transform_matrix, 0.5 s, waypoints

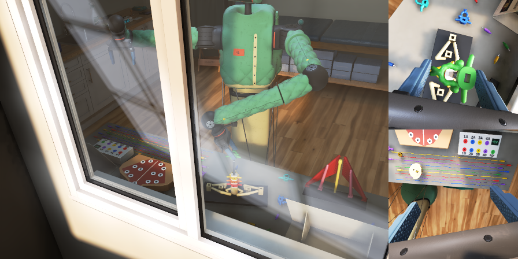R 444 -641 1390, 0 0 -100, 0 -100 0, 110. L 735 -9 1049, -1 51 -86, 100 4 1, 67. Base. Camera 2169 186 2097, -82 -22 -53, -22 97 -7
right matrix: 1.000 0.000 -0.002 0.444 0.000 -1.000 0.001 -0.641 -0.002 -0.001 -1.000 1.390; gripper: 0.110
left matrix: -0.036 0.999 -0.015 0.735 0.857 0.039 0.513 -0.009 0.513 0.006 -0.858 1.049; gripper: 0.067
base: 0.000 0.000 0.000

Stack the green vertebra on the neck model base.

right matrix: 1.000 0.000 -0.001 0.444 0.000 -1.000 0.000 -0.641 -0.001 0.000 -1.000 1.391
left matrix: -0.036 0.999 -0.015 0.722 0.857 0.038 0.514 -0.008 0.514 0.006 -0.858 1.039; gripper: 0.058
